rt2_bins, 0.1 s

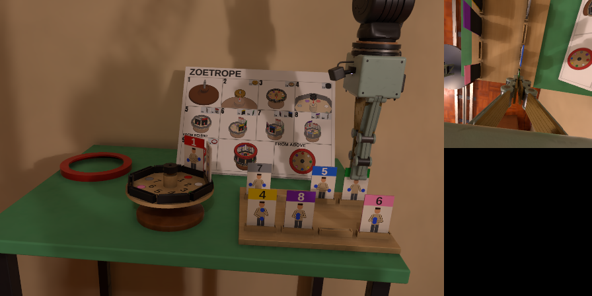R 723 169 95, 0 0 -100, 100 2 0, 1. Camera -74 413 377, 95 6 -30, 7 -100 3

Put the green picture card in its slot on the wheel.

0 128 128 130 128 128 128 255
